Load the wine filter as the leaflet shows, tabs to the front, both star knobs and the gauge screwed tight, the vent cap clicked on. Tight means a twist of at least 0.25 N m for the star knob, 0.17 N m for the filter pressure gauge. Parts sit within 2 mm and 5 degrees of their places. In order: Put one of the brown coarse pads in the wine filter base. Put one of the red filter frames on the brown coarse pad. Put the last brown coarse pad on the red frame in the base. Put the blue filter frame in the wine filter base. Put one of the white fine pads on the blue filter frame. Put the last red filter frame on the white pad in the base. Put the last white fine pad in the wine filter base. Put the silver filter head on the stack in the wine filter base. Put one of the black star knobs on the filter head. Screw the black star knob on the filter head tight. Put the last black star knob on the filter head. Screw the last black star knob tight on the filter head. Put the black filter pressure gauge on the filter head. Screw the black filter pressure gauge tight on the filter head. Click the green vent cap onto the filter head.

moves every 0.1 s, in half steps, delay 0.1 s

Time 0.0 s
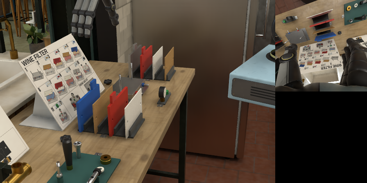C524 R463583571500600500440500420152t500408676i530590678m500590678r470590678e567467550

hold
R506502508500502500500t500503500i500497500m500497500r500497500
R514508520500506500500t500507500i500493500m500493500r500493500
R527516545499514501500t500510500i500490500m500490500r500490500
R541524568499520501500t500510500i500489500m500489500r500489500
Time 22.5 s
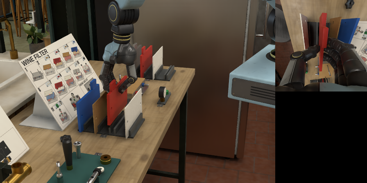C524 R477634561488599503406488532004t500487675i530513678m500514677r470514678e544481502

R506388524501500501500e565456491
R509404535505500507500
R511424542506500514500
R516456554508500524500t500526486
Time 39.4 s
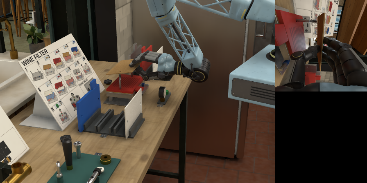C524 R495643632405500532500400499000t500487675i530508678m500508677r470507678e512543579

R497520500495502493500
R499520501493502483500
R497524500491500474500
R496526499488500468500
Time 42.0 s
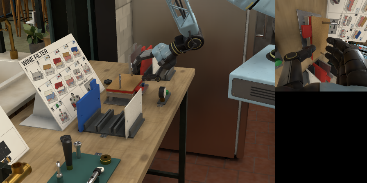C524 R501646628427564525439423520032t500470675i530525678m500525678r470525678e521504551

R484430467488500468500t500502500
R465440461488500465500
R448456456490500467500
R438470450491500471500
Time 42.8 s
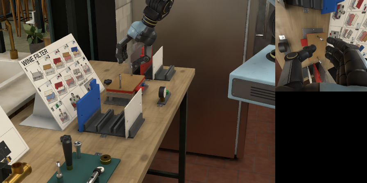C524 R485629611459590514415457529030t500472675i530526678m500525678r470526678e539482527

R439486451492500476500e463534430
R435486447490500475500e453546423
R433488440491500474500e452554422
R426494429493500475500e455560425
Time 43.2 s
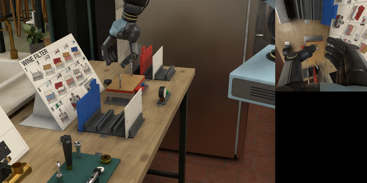C524 R473627600475596508409473531030t500472675i530526678m500525678r470526678e531490512

R423500418495500479500e462556431
R424508411495502488500e471548439
R432518410495500493500e478540446
R440526414498500496500
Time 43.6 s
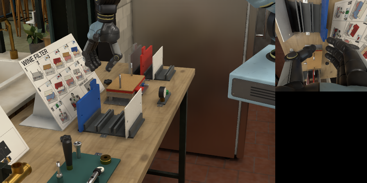C524 R458627583488599505406487532030t500472675i530526678m500525678r470526678e524500499

R451538429
R466554454499500499500
R483564477e476536497
R494566492e475534504
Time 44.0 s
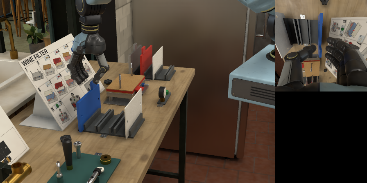C524 R449636571490599504406489532030t500472675i530526678m500525678r470526678e520508494

R500558497e479528505
R501548501e482522508
R502538504
R501528501
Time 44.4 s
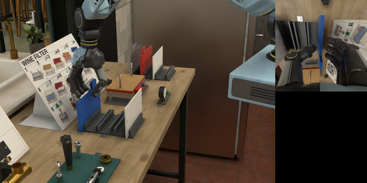C524 R449647570490599504406489532030t500472675i530526678m500525678r470526678e516513495

R501514499
hold
R500500500
hold
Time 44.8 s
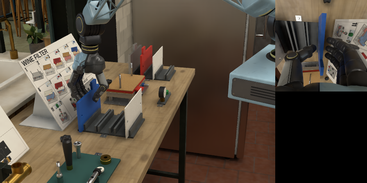C524 R449650570490599504406489532030t500472675i530526678m500525678r470526678e515514495

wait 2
Rt500502500i500497500m500497500r500497500
Rt500504500i500495500m500496500r500495500
hold
Rt500504500i500495500m500496500r500495500
Rt500504500i500495500m500496500r500495500
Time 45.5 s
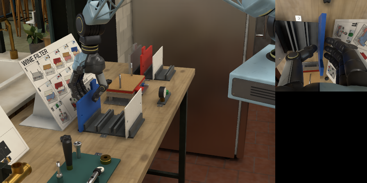C524 R449650570490599504406489532022t500476675i530521678m500521678r470521678e515514495

Ri500495500m500496500r500495500
Rt500504500i500495500m500496500r500495500
Ri500495500m500496500r500495500
Rt500504500i500495500m500496500r500495500
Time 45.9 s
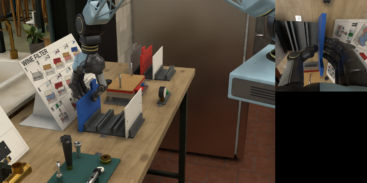C524 R449650570490599504406489532014t500479675i530515678m500517678r470515678e515514495

Ri500495500m500496500r500495500
Rt500504501i500495500m500496501r500495500
Rt500499501i500499500m500496501r500499500
Rm500495500
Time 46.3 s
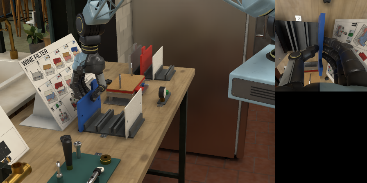C524 R449650570490599504406489532008t500481676i530512679m500513679r470512679e515514495

Rt500501499i500498499m500497499r500498499
Rt500513495i500493497m500495497r500492497
Rt500525489i500487495m500489495r500487495
Rt500532484i500483493m500485493r500483493
Ri500483493
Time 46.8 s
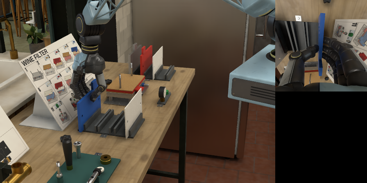C524 R449650570490599504406489532004t500483676i530510678m500510678r470510678e515514495

R501492501t500529484r500483492
R501480501i500483492m500485493
R500458500500498503500
R500438500e526468489
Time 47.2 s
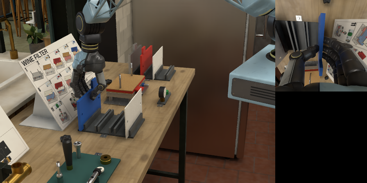C524 R449647570489599504406488531004t500483675i530510678m500510678r470510678e517511495

R501412501e533462484
R501398501
R506386508501500499500
R512386516501500501500e544446496
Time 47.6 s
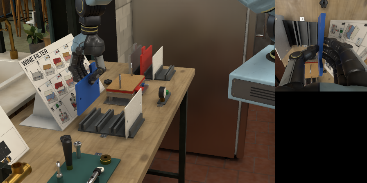C524 R449627570488599504406488531004t500484675i530510678m500510678r470510678e525502493

R521398527503500505500
R529418537505500512500
R538448547507500522500
R543474551509500529500e560434532
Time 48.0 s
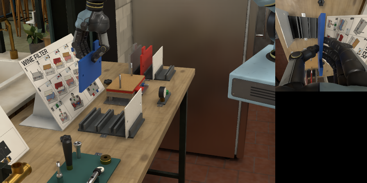C524 R454610578479598507407478530003t500484675i530510678m500510678r470510678e536489495

R544496550510500533500e561434546
R541506550512500535500e562434566
R538510545510500531500e555442573
R532508534508502524500e545458567
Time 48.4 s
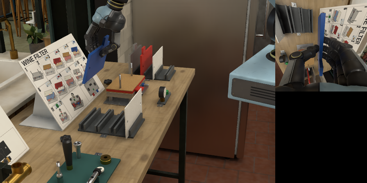C524 R462611588457589514415455528003t500484675i530510678m500510678r470510678e547477507

R523508523508502518500
R520508520507500517500
R523508523505500515500
R524510527504500517500e498500517
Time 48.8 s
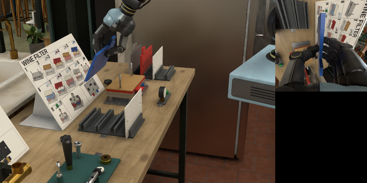C524 R466612593447583518421444526003t500484675i530510678m500510678r470510678e553472518

R523512523505500518500
R520512523507500519500
R521512527507500519500
R528518535508500524500
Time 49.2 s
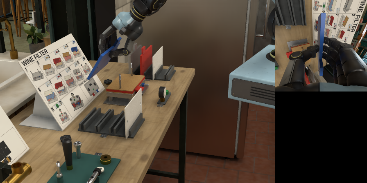C524 R470615598437575521429433524003t500484675i530510678m500510678r470510678e548475516

R535526545510500531500
R541532553512500538500
R543536557514500539500
R543538557514500539500
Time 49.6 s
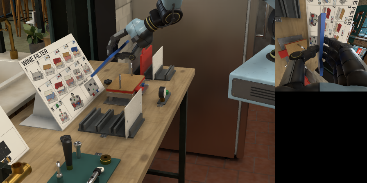C524 R477620608422557526446417518003t500484675i530510678m500510678r470510678e530490519

R541540553514500539500
R540542552514500539500
R540544552512500538500
R538544547511498536500
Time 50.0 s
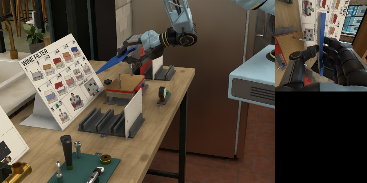C524 R485627619411532531469405509003t500484675i530510678m500510678r470510678e513513536

R535540542509498532500e460612614
R529538537507498528500e481592614
R525534533506498527500e501570619
R525538533507498525500e518562631
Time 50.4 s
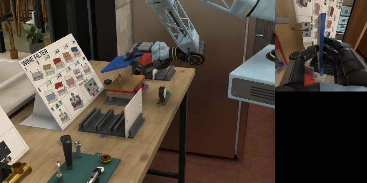C524 R491634627406512532488401503003t500484675i530510678m500510678r470510678e508532559

R525540533507500525500e524564626
R518534524505500518500e518554588
R509524511502498510500e510536549
R501510501t500528486i500482492m500486494r500482492e504516520
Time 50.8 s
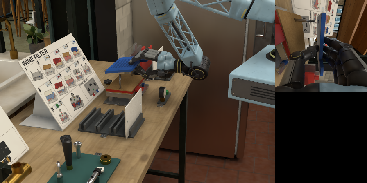C524 R495641632405499532500400499003t500484675i530510678m500510678r470510678e511542577

hold
hold
hold
hold
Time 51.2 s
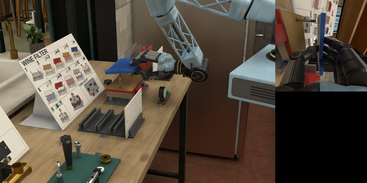C524 R495641632405499531501400499003t500484675i530510678m500511678r470510678e511543578

hold
R501502499
R501506499
R501512499499502501500e503506511
R500516500e507506517
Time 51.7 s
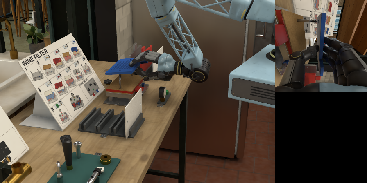C524 R495643632405499532501400499003t500484675i530510678m500511678r470510678e511543579

R500516500499502499500e508500515
R500516500498500493500e508492509
R500514500495498485500e505474497
R501518499492498476500
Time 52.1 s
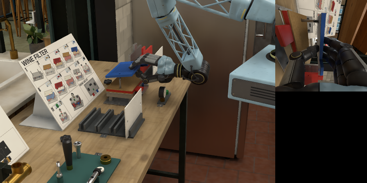C524 R495646632405504532496400501003t500484675i530510678m500511678r470510678e513542581

R499522499490500469500
R499524499490500469500i500481491r500482491
R500520500491500474500
R501518501495502479500
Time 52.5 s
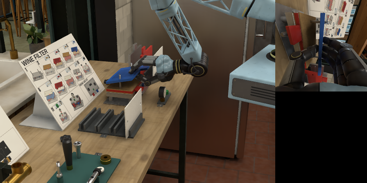C524 R495651632408524531478403507004t500483676i530510678m500510677r470510678e513535575

R501510499496502486500
hold
Rt500530484i500483492m500488495r500483493
hold
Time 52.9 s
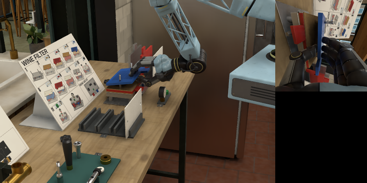C524 R495652632410529531472404509004t500482676i530509678m500510677r470510678e512533573

hold
Rt500516493i500491496m500494498r500491496
R503502500497500495500t500499500i500499500m500499500r500499500
R500500500495500488500i500501500m500501500r500501500
R497496500493500478500
R497494500490500472500t500501499i500501500m500502500r500502500
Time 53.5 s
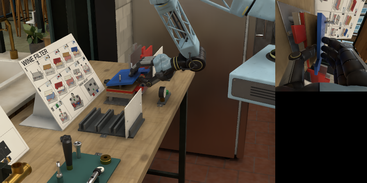C524 R495653632412537530465407512008t500479677i530510678m500510677r470510678e513529569

R500496500490500469500t500501499i500502500m500502500
R508500497493500475500t500497499i500506500m500505500r500505500
R517500493495500482500t500494499i500513500m500510500r500510500
R522500493497500489500t500493498i500511500r500510500
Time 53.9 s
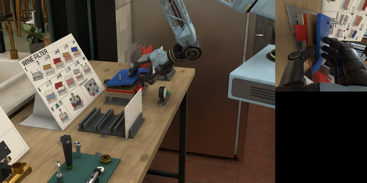C524 R496653631419552528450415516016t500476677i530516678m500515677r470515678e515520562

R522498493497500492500i500507500
R524486494497500489500i500502500
R522466496493500483500
R521444500493500478500t500502500
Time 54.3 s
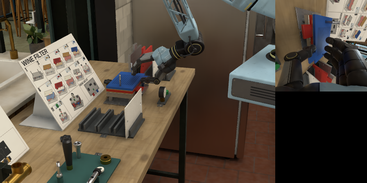C524 R501650630424559526444419519027t500471675i530523678m500521678r470522678e518513559

R517430505491500474500t500504501
R515426516490500469500
R517430532488500468500
R520440555490500467500
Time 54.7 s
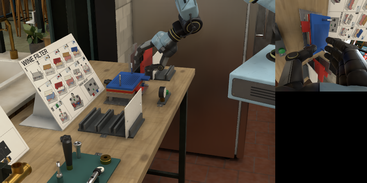C524 R505637633437574521430433524024t500475676i530523678m500522678r470523678e530493551

R522456581490500467500t500501500e526474501
R521466599490500467500e498508517
R522474608490502467500e482528529
R526474612490502469500e474540538
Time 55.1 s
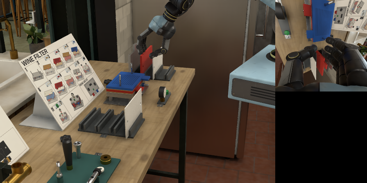C524 R510630650455588515417453528023t500475676i530523678m500522678r470523678e533492554

R529476612490502469500e466554547
R528482607490500472500e466562556
R528490607495500479500e476562567
R532500609496500486500e489558579
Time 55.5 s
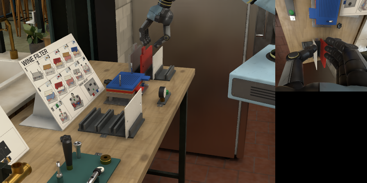C524 R516626673473596509409471531023t500475676i530523678m500522678r470523678e527504565

R535508608e502552588
R534518603e511550587
R529530588e513548579
R521542564e511544563
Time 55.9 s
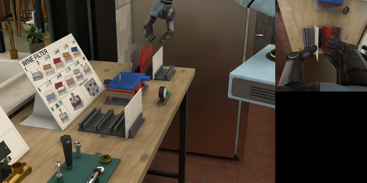C524 R523629693476597508408475531023t500475676i530523678m500522678r470523678e528515583

R512556538e502540542
R505564515e497534527
R500562503e494530516
R500552500e492526512
